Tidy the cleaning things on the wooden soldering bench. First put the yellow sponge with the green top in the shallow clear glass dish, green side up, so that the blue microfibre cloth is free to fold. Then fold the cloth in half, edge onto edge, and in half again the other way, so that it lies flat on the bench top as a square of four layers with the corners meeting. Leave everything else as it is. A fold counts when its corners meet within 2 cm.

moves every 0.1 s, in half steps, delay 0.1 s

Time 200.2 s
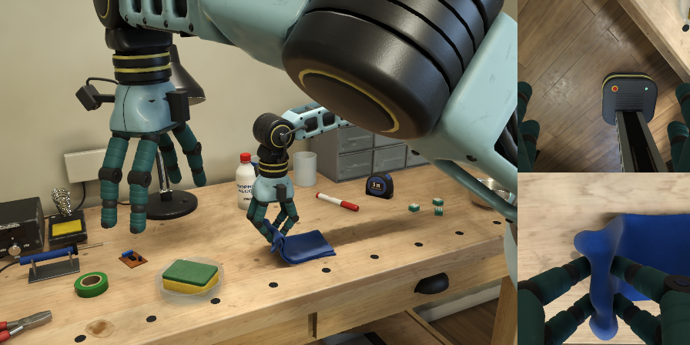C520 R504610470493600499593507537007t519487630i519511629m481511629r481488630e579543494 L468548375500600500537500593112t519566631i519434631m481434631r481566631e518501317

R540480514488500523500
R521488507
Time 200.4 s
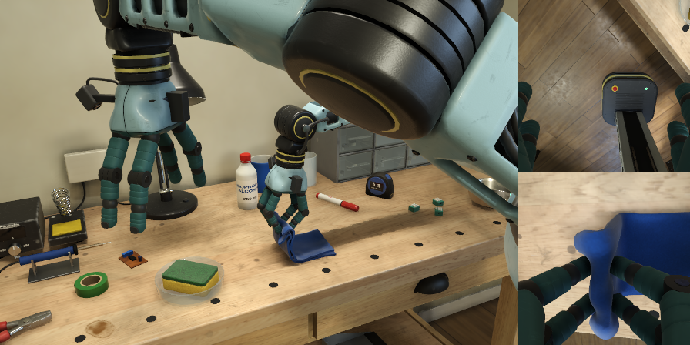C520 R508607471482598494591519536007t519487630i519511629m481511629r481488630e590543500 L468548375500600500537500593112t519566631i519434631m481434631r481566631e518501317

hold
hold
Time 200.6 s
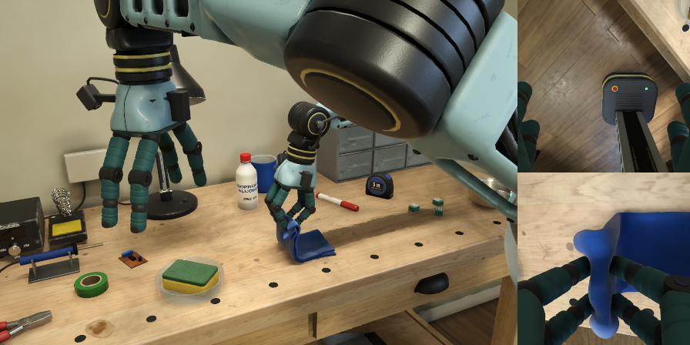C520 R511606472477597492590524535007t519487630i519511629m481511629r481488630e595543502 L468548375500600500537500593112t519566631i519434631m481434631r481566631e518501317

hold
hold
